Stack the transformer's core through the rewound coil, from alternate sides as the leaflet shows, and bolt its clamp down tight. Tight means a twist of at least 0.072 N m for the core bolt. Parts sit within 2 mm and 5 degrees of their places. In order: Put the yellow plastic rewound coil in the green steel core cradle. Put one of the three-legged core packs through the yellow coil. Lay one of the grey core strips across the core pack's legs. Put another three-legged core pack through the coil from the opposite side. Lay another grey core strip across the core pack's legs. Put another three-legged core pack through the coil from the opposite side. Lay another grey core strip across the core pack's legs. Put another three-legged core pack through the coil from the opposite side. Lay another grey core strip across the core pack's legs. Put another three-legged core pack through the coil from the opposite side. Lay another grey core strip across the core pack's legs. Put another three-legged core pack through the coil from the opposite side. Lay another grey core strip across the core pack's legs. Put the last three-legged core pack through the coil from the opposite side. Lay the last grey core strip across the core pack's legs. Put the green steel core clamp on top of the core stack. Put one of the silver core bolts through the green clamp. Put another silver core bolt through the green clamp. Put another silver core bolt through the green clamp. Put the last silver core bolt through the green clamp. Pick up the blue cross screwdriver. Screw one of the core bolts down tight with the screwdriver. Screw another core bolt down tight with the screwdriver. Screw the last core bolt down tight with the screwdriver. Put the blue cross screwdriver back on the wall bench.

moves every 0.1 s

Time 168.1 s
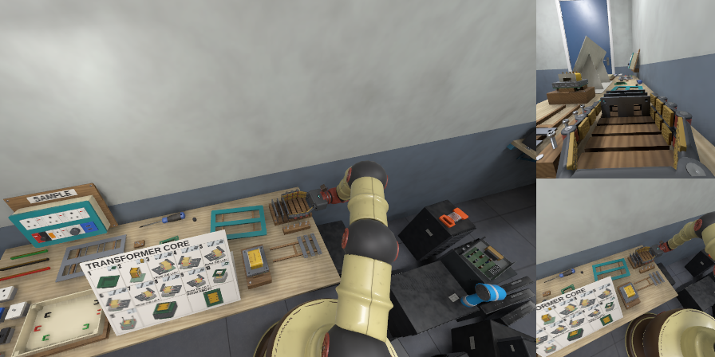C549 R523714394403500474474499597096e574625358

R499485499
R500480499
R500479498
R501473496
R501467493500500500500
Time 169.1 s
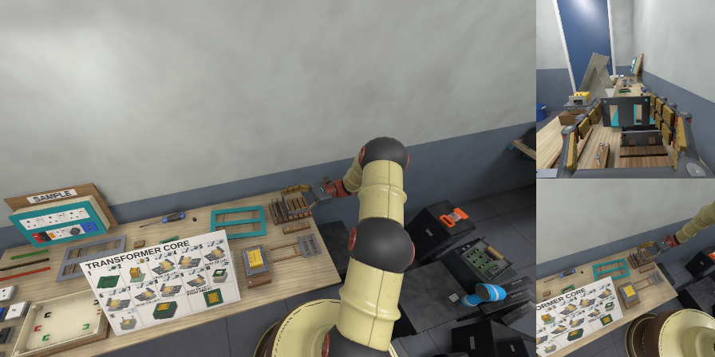C549 R520691383404509475475499597096e572596350

R487487467503499490500
R487487466503499491500
R486488466503499490500
R486489466503499490500
R486489466503499490500
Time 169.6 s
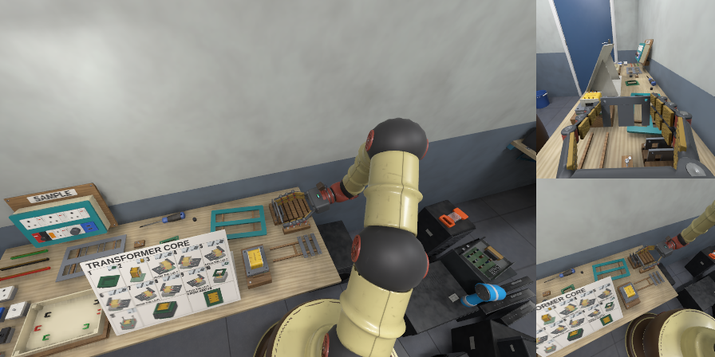C549 R514685366407527476475499597096e567575338

R487489467502499490500
R486488468503499490500
R484488468503499491500
R482490468502499491500
R480493470502499492500
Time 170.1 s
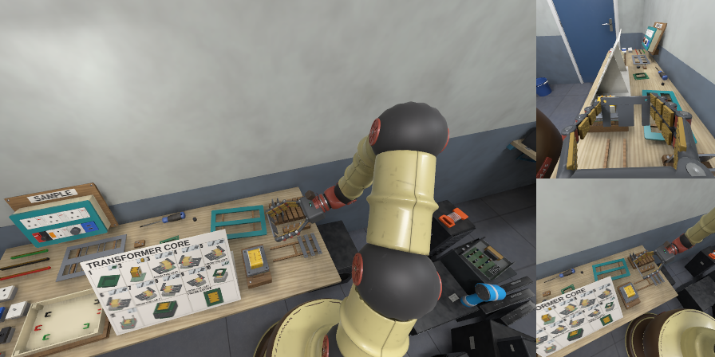C549 R506680350413543477474499597096e559558324

R477495472502499493500
R476496473502500494500
R476497472501500493500
R475498472501500493500
R474498472502500494500
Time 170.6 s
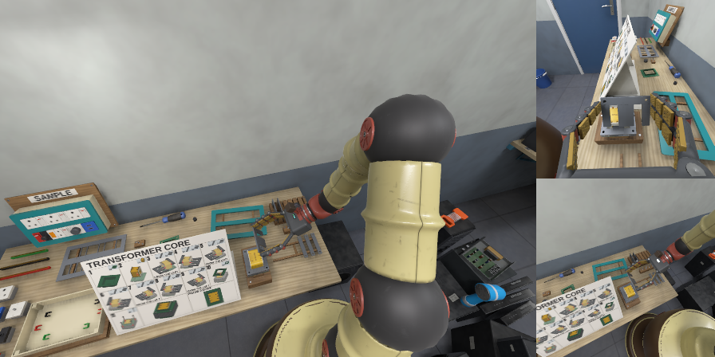C549 R493680336419554478474499597096e548547311

R473499475502500494500
R473500478502500494500
R476502483501500495500
R480503488501500496500
R485502494501500498500
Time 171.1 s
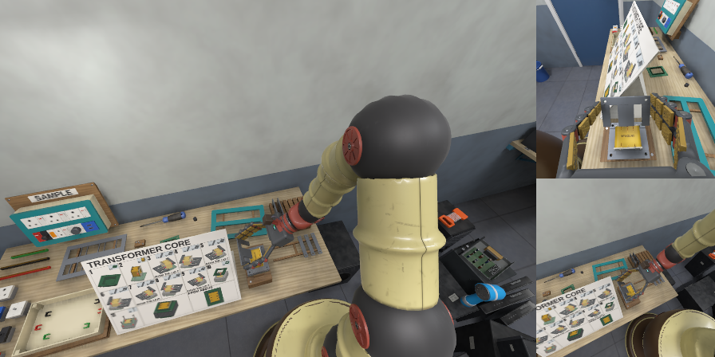C549 R480682328425563480474499596096e539543301

R490500496501500499500
R494499498
R497499498500500499500
hold
hold
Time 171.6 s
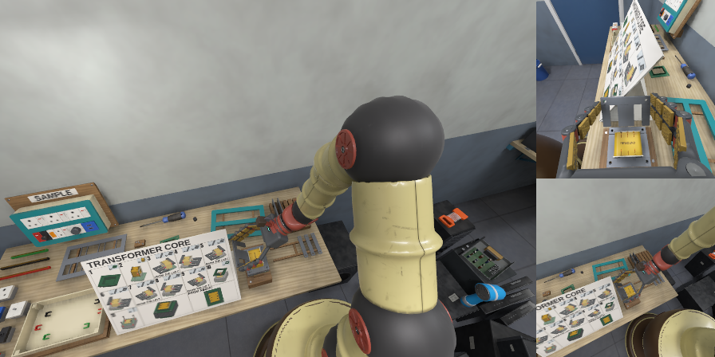C549 R477682327425564480474499596096e536542300

hold
hold
hold
R502498500
R503498500
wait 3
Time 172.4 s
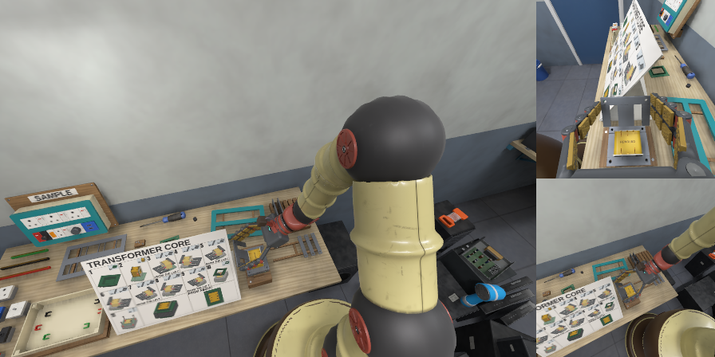C549 R478682327425564480474499596096e536542300

R501502499
R500506499
R500508499500500499500
R500507500
R500507500500501499500
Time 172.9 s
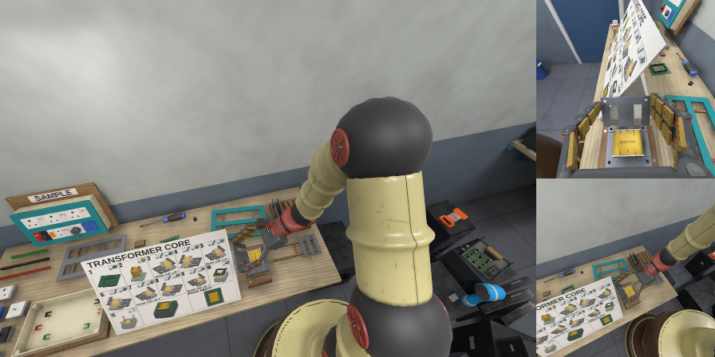C549 R477686327426564480474500596096e536544303

R500507500501501499500
R500507499501500498500
R500507498501500497500
R500508498501500497500
R500508499501500497500
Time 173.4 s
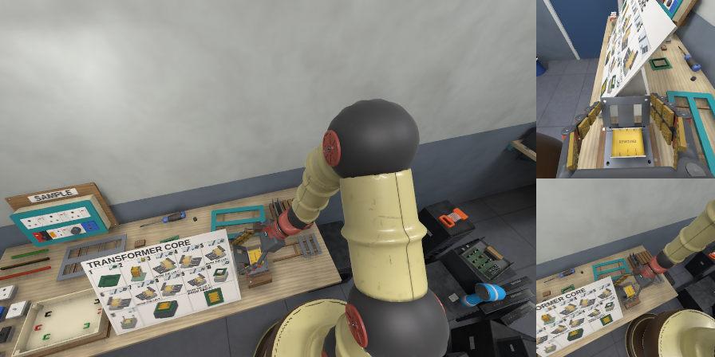C549 R476691327429568481474499597096e534546305

R500507500501500497500
R500505500501500497500
R500503499
R500501499
R501500499500500499500
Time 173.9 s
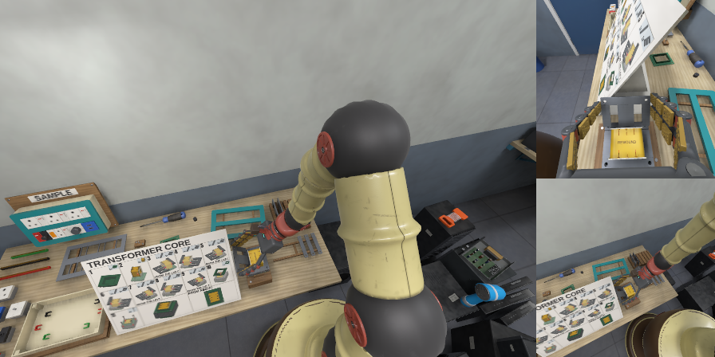C549 R476694327431570482474499596096e532547306

R502499500
hold
hold
hold
R501499499501501499500
R502500499501501498500
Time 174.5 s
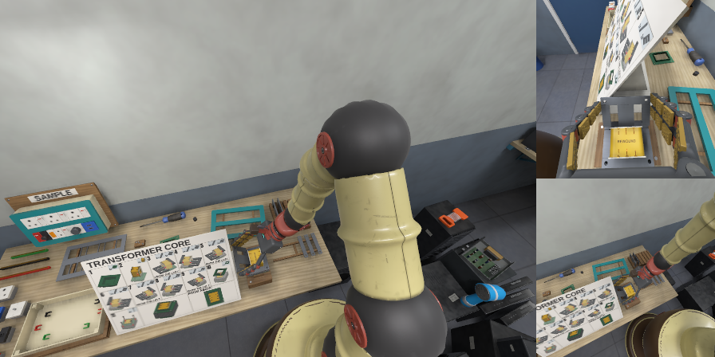C549 R476694327433572483475499597096e532546305

R502500498501500497500
R502500499501500497500
R501500499501500496500
R501500500501500496500
R501500500502500495500
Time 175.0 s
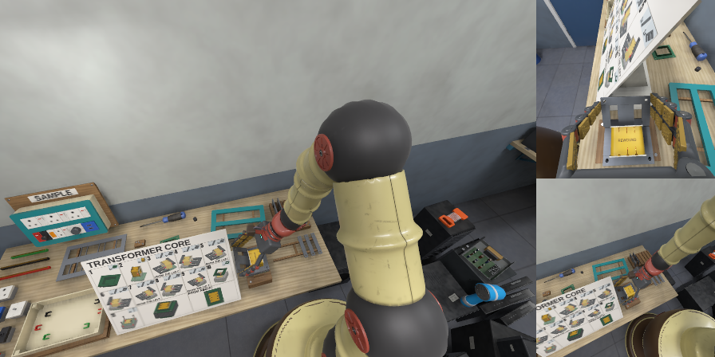C549 R476695327437576484474500597096e530545303

R501500499502500495500
R501499499502500495500
R501499499501500495500
R501500499501500495500
R501501500501500495500
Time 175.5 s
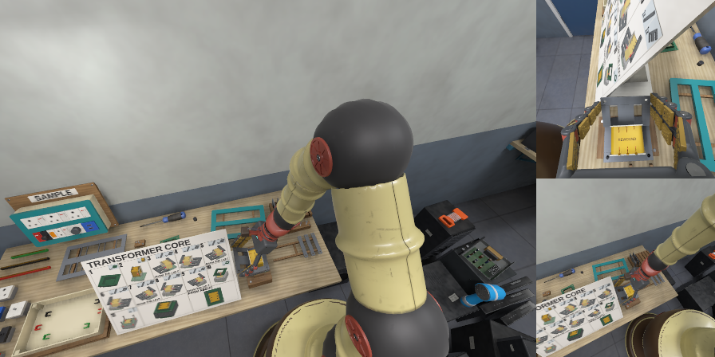C549 R476696327445582486475500597096e528543300

R502500500501500495500
R502500499502500495500
R502500499502500495500
R501499499502500495500
R501499499501500495500
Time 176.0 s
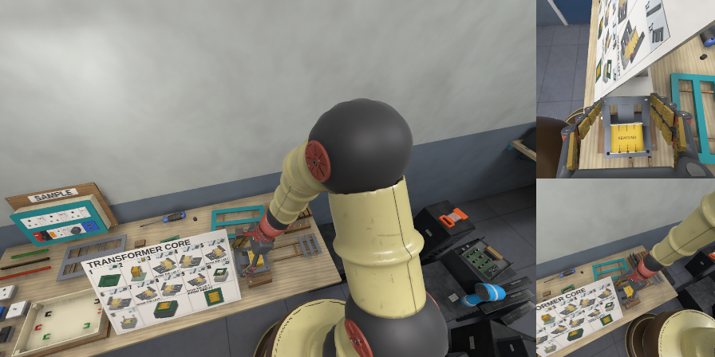C549 R476697327453587488475499597096e526541297

R502500499501500495500
R502500499501500495500
R502500499501500495500
R502500499501500495500
R502500499502500495500
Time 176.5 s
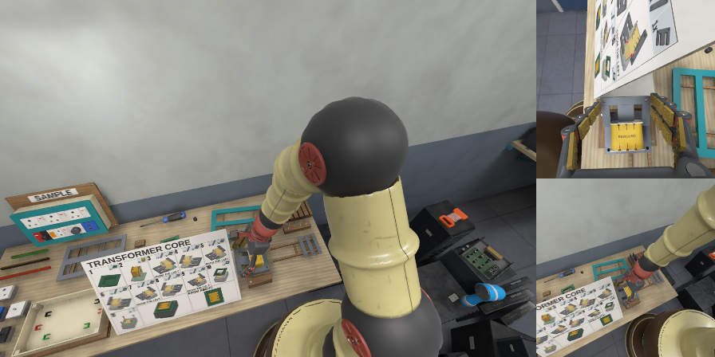C549 R477698327461592490475500597096e524540295

R502500499502500495500
R501500499501500495500
hold
hold
hold
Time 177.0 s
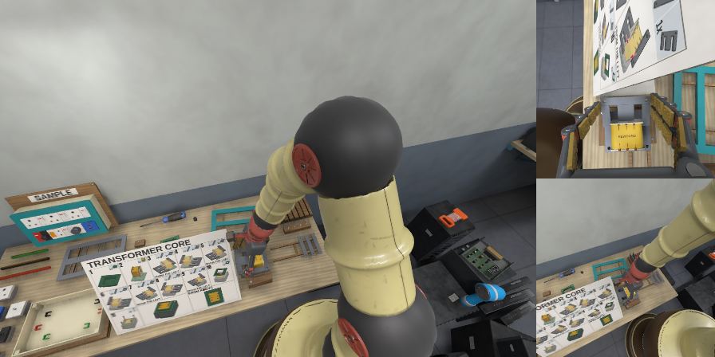C549 R477699327466594491474500597096e522539294

R504499500501500498500
R505500501502500495500
R505501501502500493500
R504501500502500493500
R505501500502500494500
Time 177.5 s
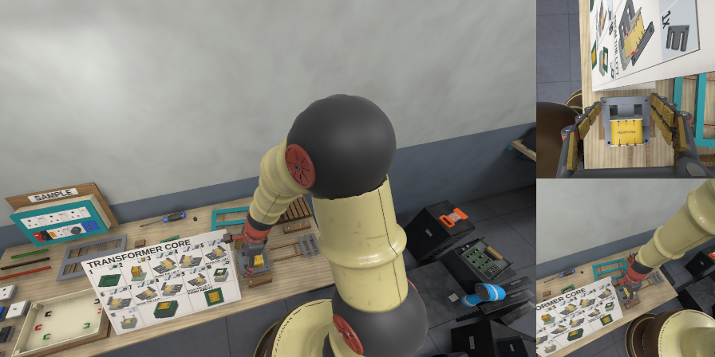C549 R479700328475597494474500597096e520539294

R505500500502500494500
R506500500501500494500
R505500501502500494500
R506501501502500494500
R506500501502500495500
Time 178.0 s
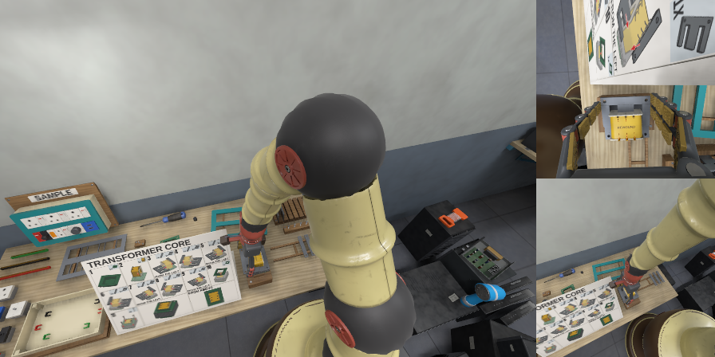C549 R481701328485599497474499597096e517538294

R506500500501500495500
R506500500501500495500
R507501500501500495500
R507501500501500496500
R505500500501500497500
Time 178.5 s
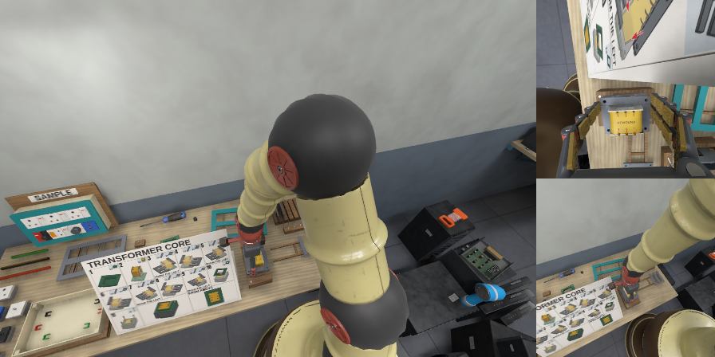C549 R484702329494600498474500597096e515538294

hold
R501498499
hold
hold
R501499499500500498500
R501500499501500496500
